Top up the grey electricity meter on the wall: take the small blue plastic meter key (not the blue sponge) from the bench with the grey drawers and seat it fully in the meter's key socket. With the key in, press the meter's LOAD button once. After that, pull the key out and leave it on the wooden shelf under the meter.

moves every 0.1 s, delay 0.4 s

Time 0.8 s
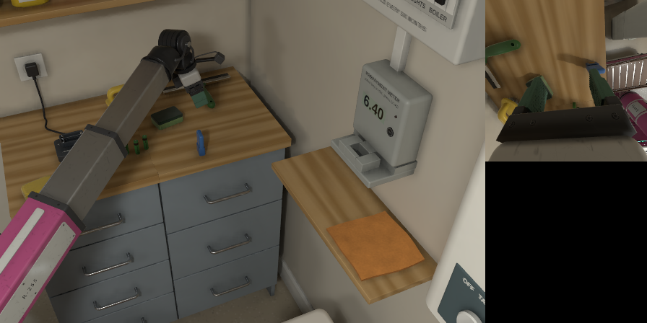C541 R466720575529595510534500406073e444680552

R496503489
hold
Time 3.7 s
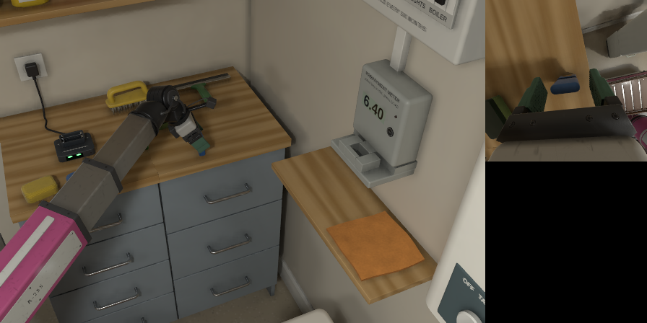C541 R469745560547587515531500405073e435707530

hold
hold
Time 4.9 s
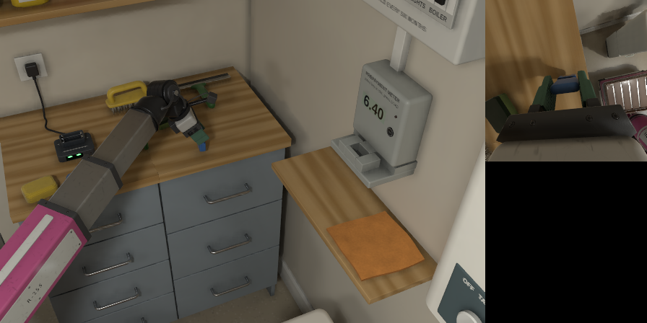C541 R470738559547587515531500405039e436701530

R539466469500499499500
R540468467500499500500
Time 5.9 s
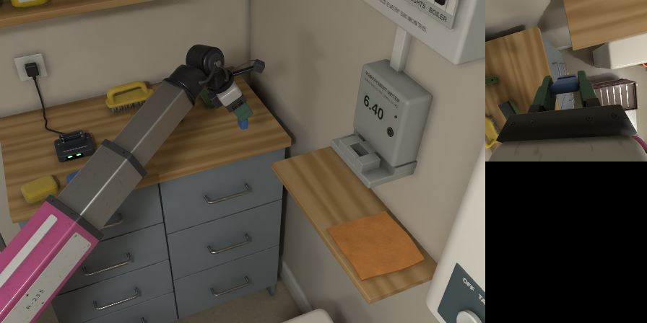C541 R503699532546587517534500406039e466667506

R541469467500499500500
R540471468
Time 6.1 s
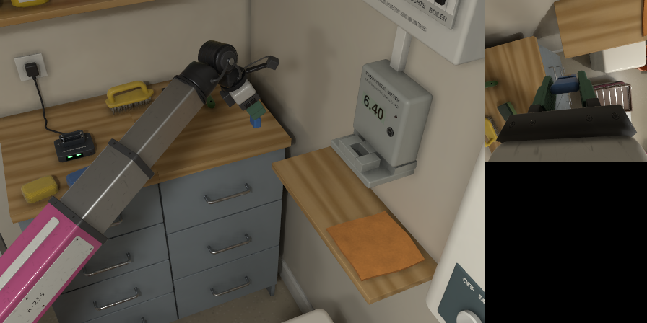C541 R511693525547587518535500406039e473661500

R538472469499499499500
R532475474499499499500
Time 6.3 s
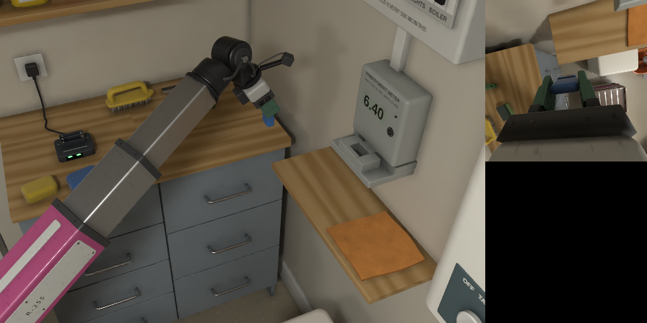C541 R519687519546587518536500407039e480656494

R526480479500499500500
R515488488
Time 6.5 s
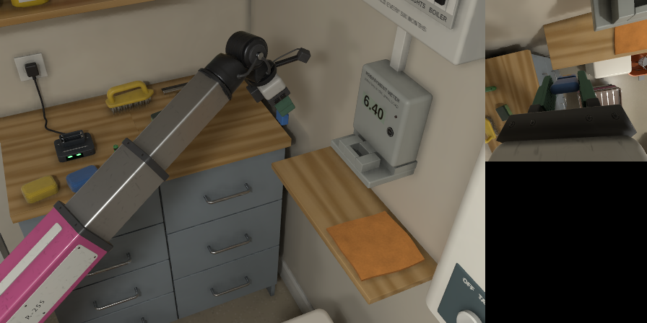C541 R527681512546587519537501407039e488650488

R506495496
hold
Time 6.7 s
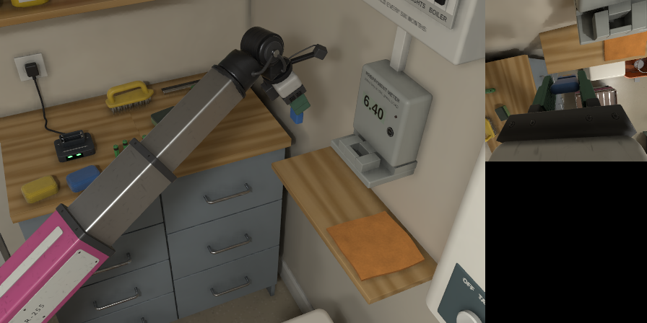C541 R535675505546587519537500407039e495645483

hold
hold
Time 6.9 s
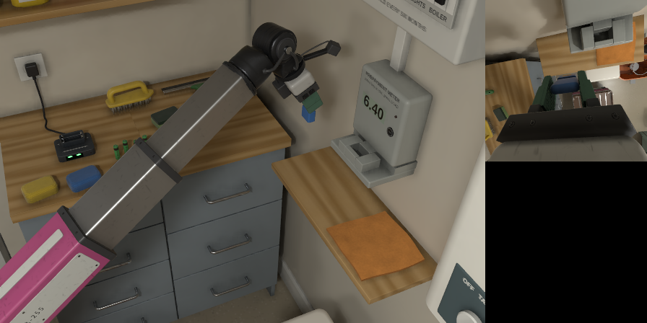C541 R540671501546587519538500408039e500641479

hold
hold
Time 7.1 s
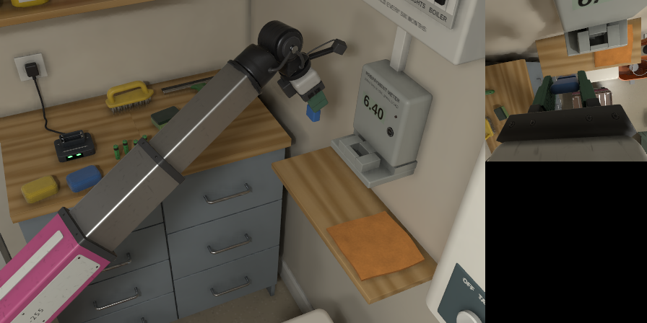C541 R541670500546587519538500408039e501640478

hold
R516503493500500500504
R532507486
R544510481
R545510480
R542509482
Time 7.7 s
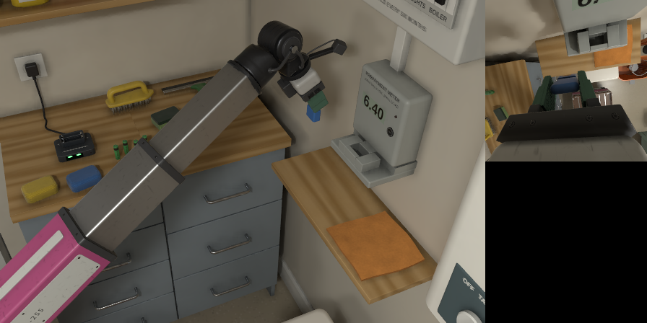C541 R541670500546587519538500408039e501640478

R535508484
R525510489
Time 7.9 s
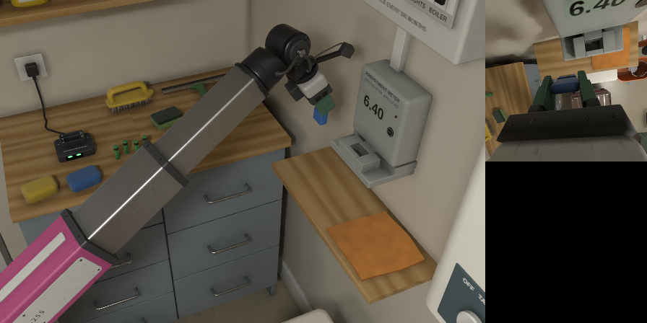C541 R547672497546587519538500408039e507641476

R517512492
R508512496
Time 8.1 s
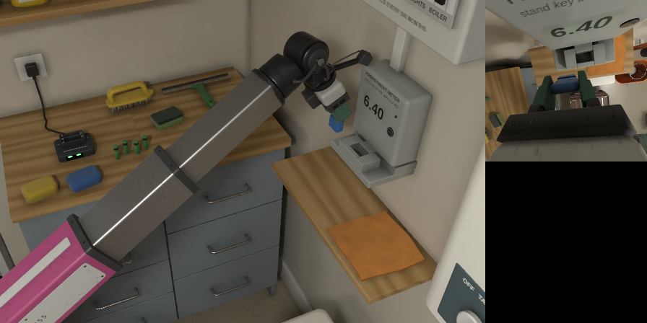C541 R556674493546587519538500408039e515643472

R503513498
R501514499
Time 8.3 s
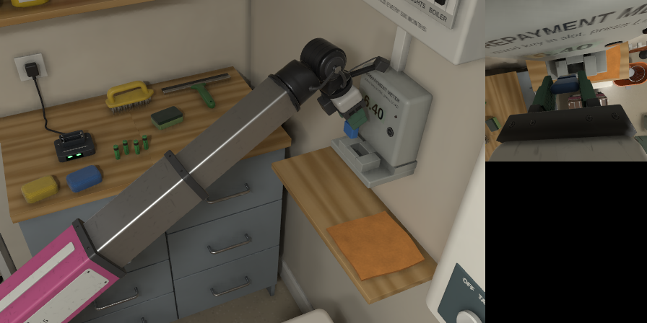C541 R564676490546587519538500408039e522645470

R501514500
R500514500
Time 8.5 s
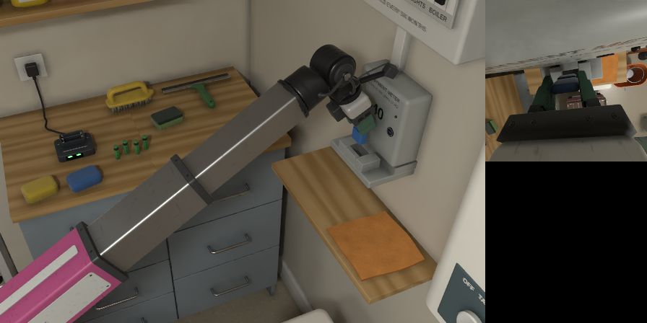C541 R568678488546587519538500408039e526647468

R500514500
R500513500
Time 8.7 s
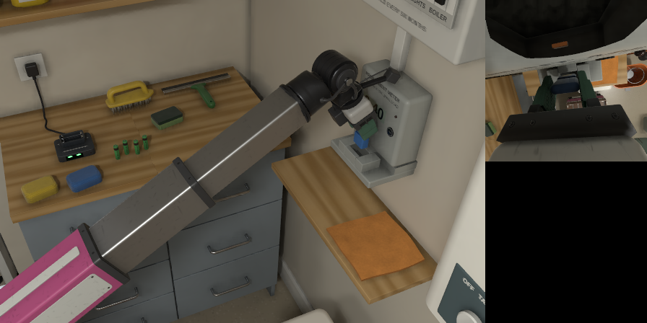C541 R568681488546587519538500408039e526649468

R500512500
R500508499
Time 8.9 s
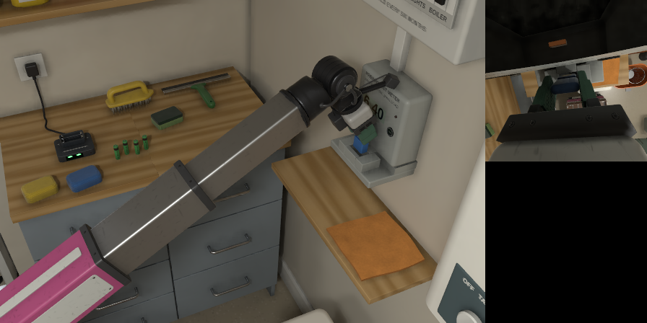C541 R568685488546587519538500408039e526654468

hold
hold
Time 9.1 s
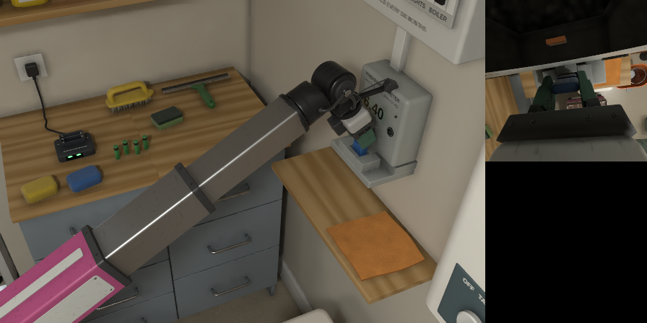C541 R568687488546587519538500408039e526655468

R500502500499500501523
hold
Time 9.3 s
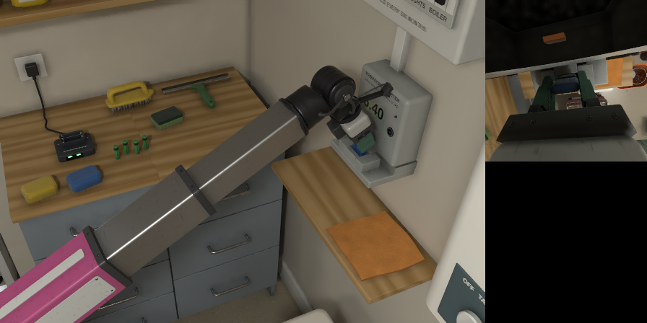C541 R568690488546587519538500408039e526658468

hold
R501499499500500500500
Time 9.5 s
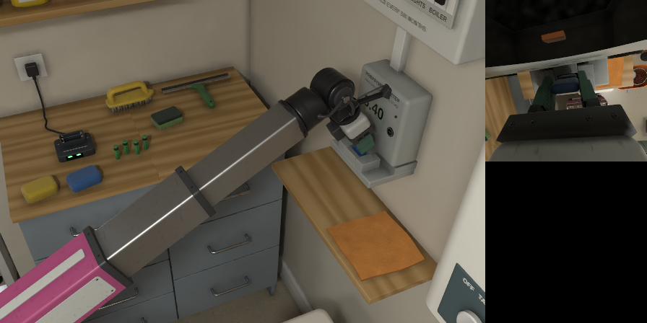C541 R568690488547586520538500408039e526658467

R498493498501500498500
R493483497503500494500
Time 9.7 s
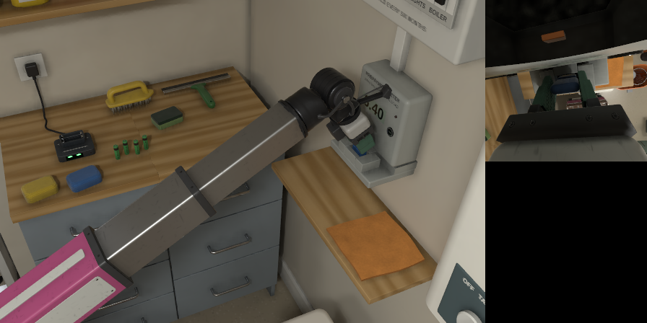C541 R568690488546587519538500408051e526658468

R490474493504500491500
R491470489504499490500
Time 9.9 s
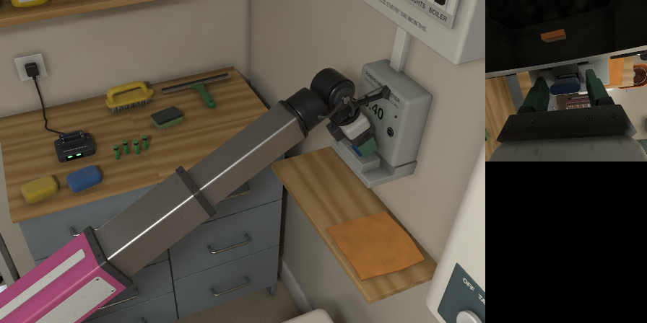C541 R568691488546587519538500408062e526658468

R496472485504499490500
R501479482504500491500
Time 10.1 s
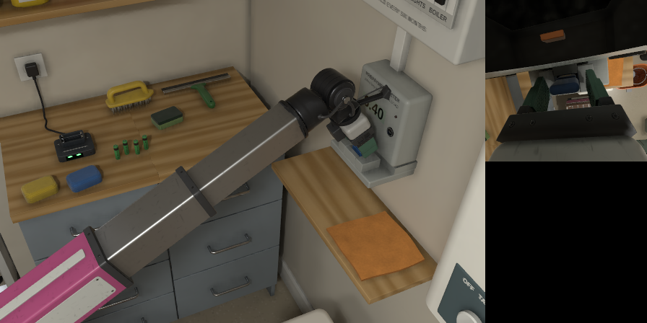C541 R568690488547586519538500408062e525658467

R504487485503500494500
R503494492
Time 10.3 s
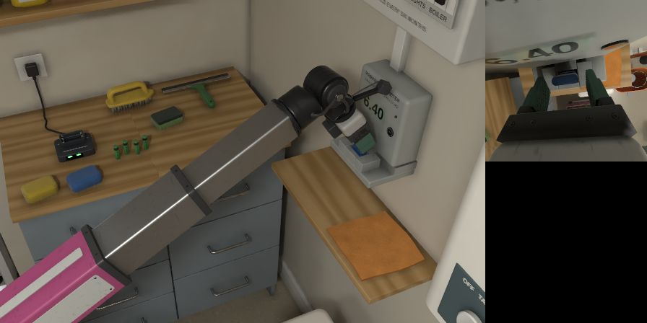C541 R566685487552583521538500408062e521655465

R501498498500500499500
hold
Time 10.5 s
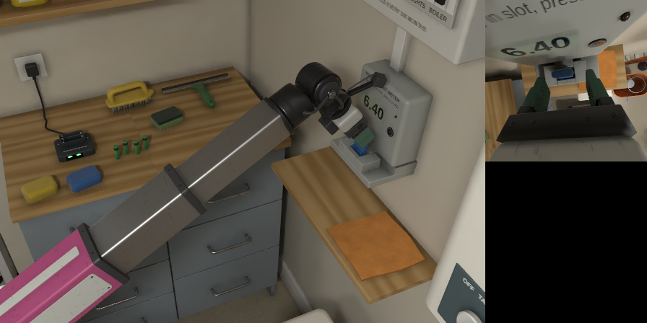C541 R565680484557578524539500408062e517652462

hold
R509502493501500500460
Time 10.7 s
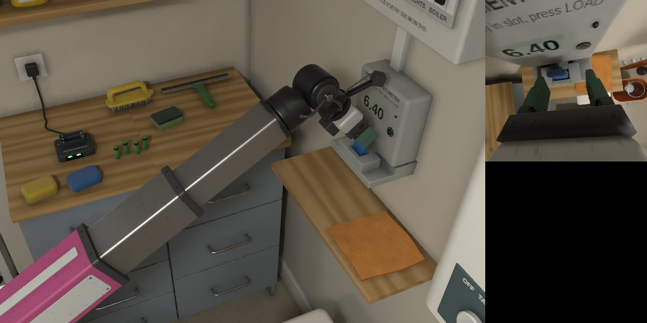C541 R565677480561575526539500408062e516651458

R517504487501500500460
R520504487500500500460
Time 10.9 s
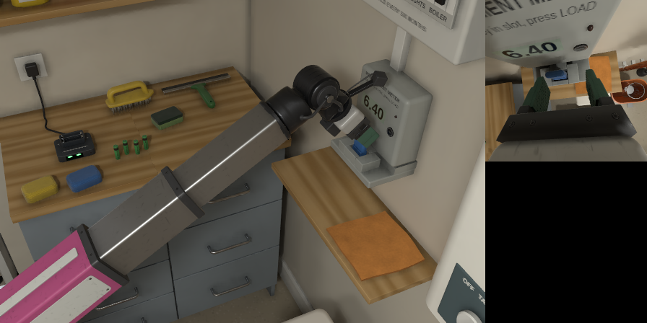C541 R566676480562574526539500408062e516651457

R517502493500500500460
R513501498500500500477
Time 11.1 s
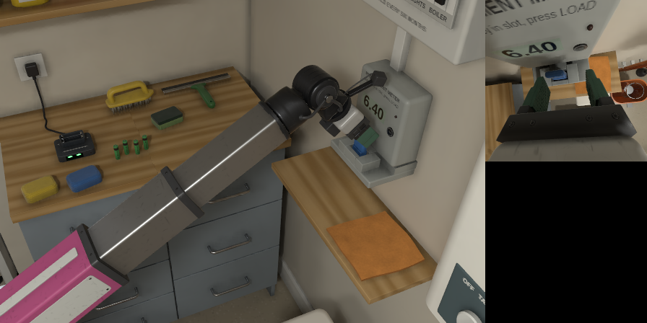C541 R565676480562574526539499408062e516651457

R510500501
R509499503
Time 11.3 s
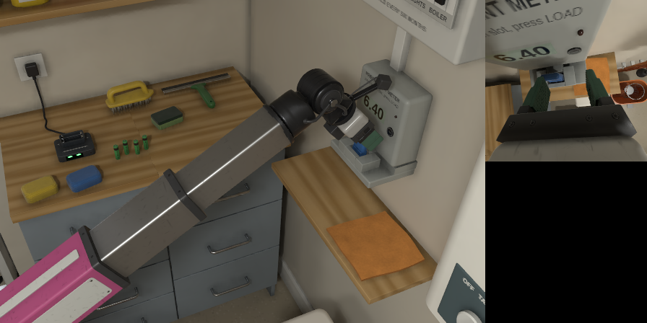C541 R569677477562574526539500408051e518652455

R509499504
R508499504
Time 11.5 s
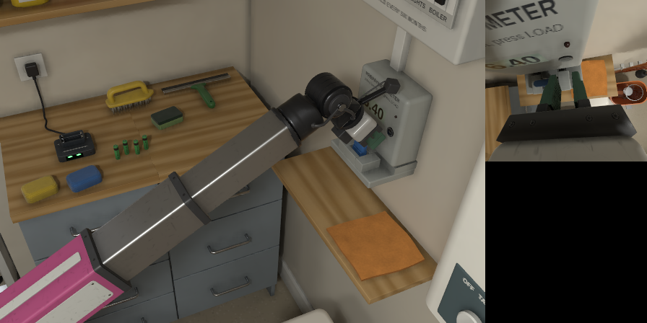C541 R572678476562574526539500408022e522653453

R507500503
R506500502
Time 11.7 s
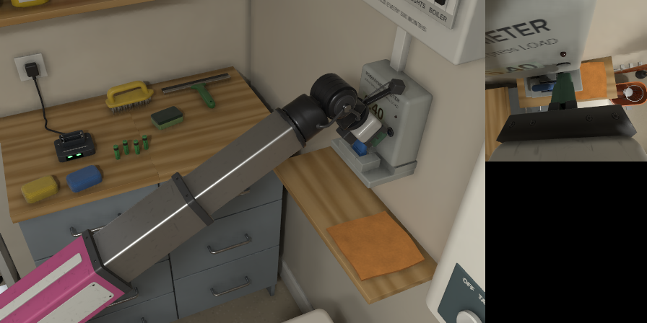C541 R575678476562574526539500408000e525653454

R505500502
R499500499
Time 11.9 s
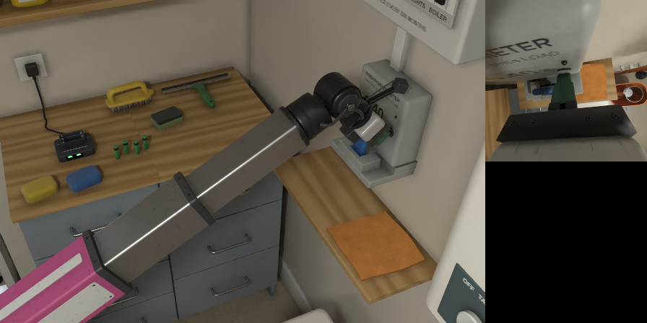C541 R576678476562574526539500408000e525653454

R492500496
R486500494
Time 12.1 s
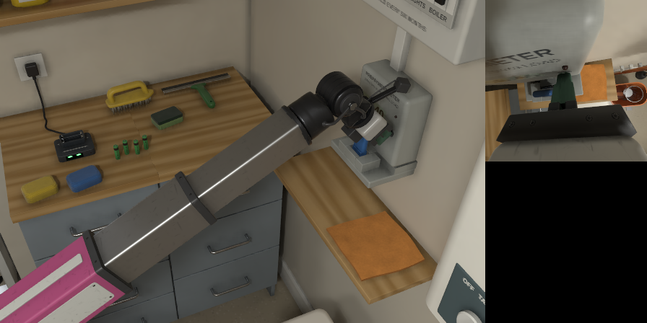C541 R577678477562574526539500408000e526653455

R486499494
R491499496
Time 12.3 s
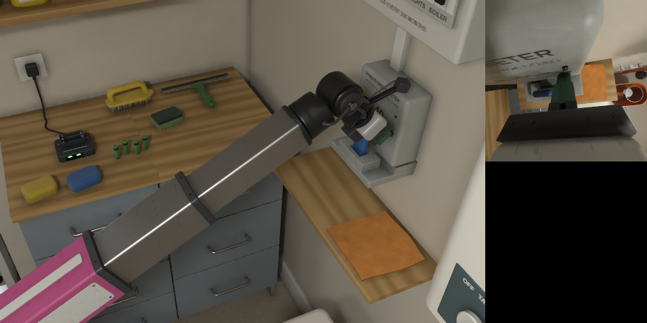C541 R577678477562574526539500408000e526652455

hold
hold
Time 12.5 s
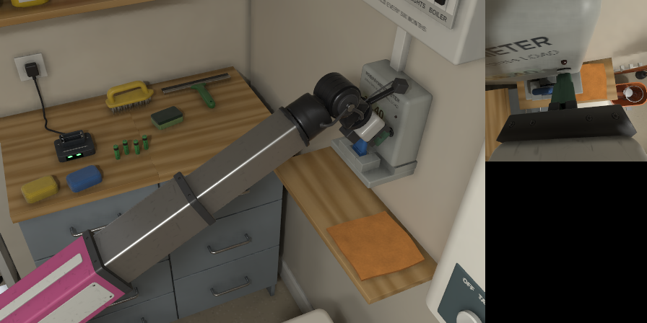C541 R575678476562574526539500408000e525653454

hold
R491500510498500506540
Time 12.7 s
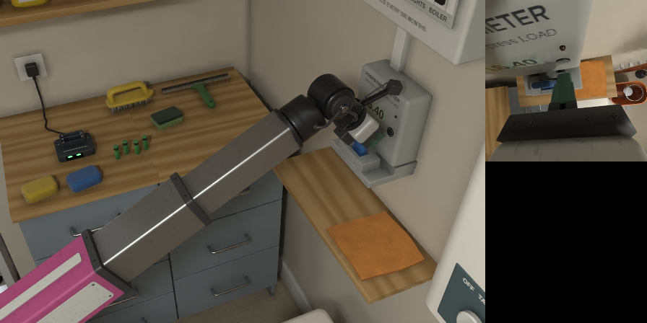C541 R572678475562574526539500408000e522653453

R483501520495500512540
R481505526494500514540
R486510524494500512528
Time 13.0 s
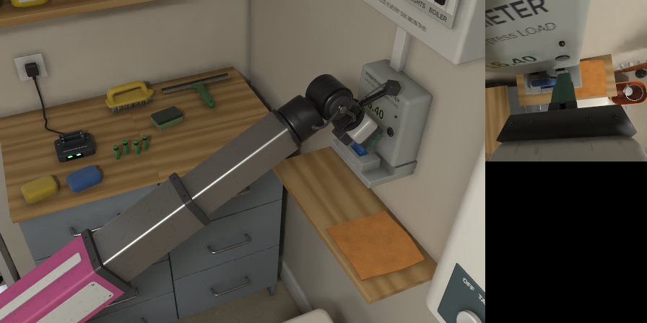C541 R571678475562574526539500408000e521653452

R495515519496500508500
R504517512
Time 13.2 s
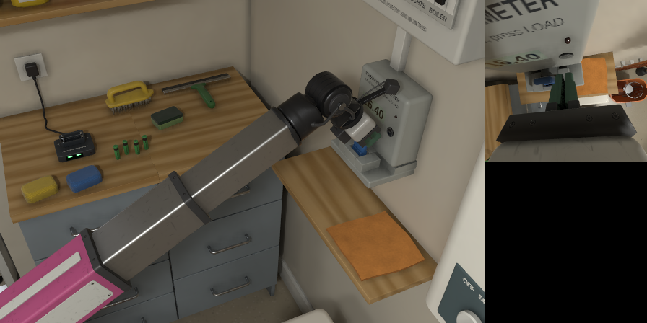C541 R569679477558578525539501408019e521652454

R508516506
R508513504
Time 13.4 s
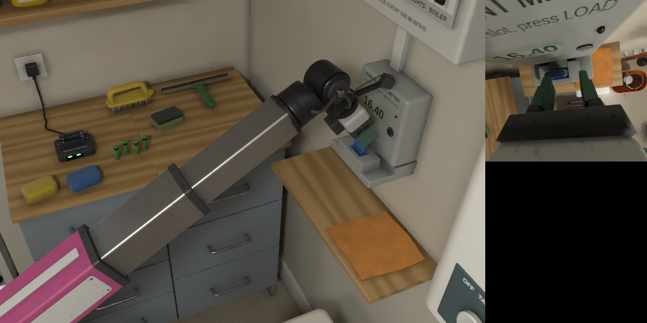C541 R566680482550584521539500408057e521650460

R507510503
R506509502
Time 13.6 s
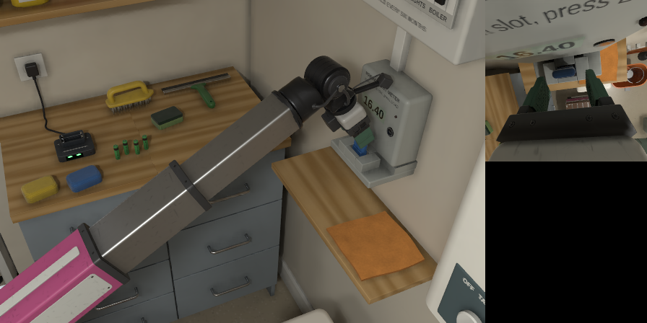C541 R565683486546587519539500408062e522651465

R504506501
hold
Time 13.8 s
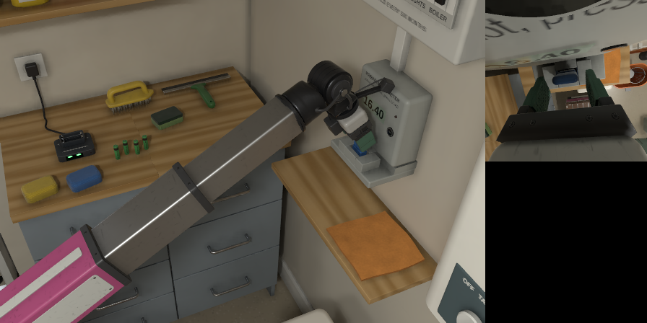C541 R567687487546587519539500408062e524654467

hold
hold
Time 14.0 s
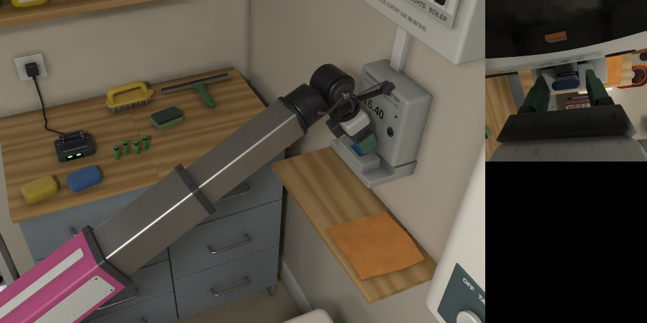C541 R568689488546587519539500408062e525656468

R500499500500500500460
R500499500500500500460
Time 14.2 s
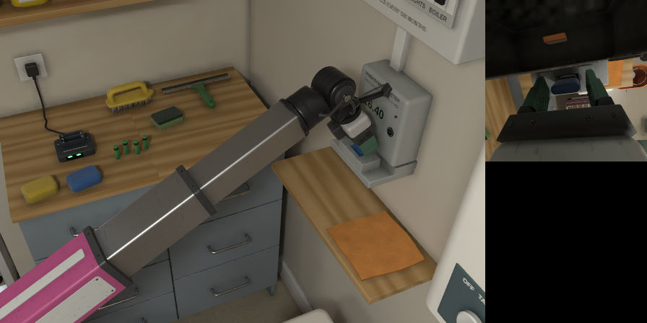C541 R569690488546587519539500408062e526658468

R500499500500500500460
R500499500500500500490
R500499500500500500490
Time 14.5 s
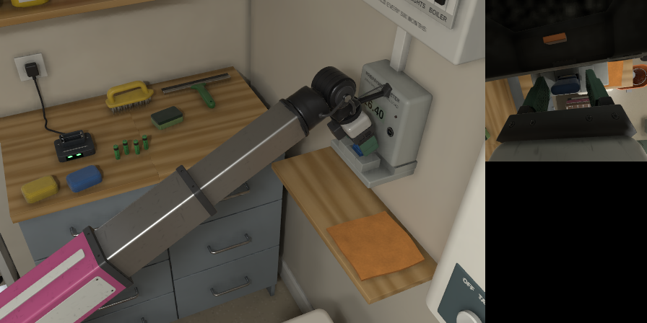C541 R569690488546587519539500408062e526657468

R500499499500500500490
hold
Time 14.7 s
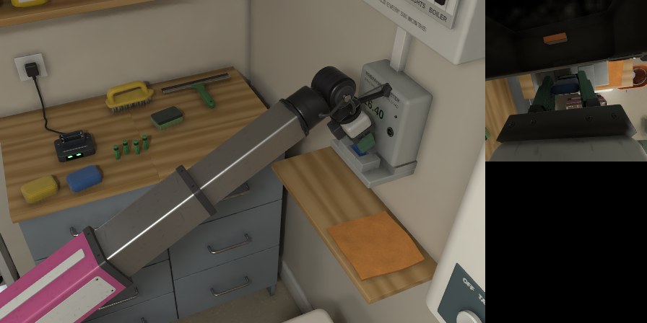C541 R569690488546587519539500408039e526657468

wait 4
R501491500
R501482500
R501476500
R498477499
